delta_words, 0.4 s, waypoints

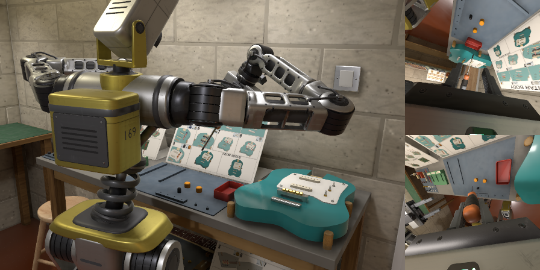R 77 213 1086, -44 86 26, 74 51 -44, 29. L -137 238 1172, 67 70 -25, 35 0 94, 46. Base. Camera 503, 0 26 97, 100 -1 0

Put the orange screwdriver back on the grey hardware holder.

R left 102 up 2 away 44 tipaway 4 ccw 9 tipleft 9 close 29 L right 0 B500500500
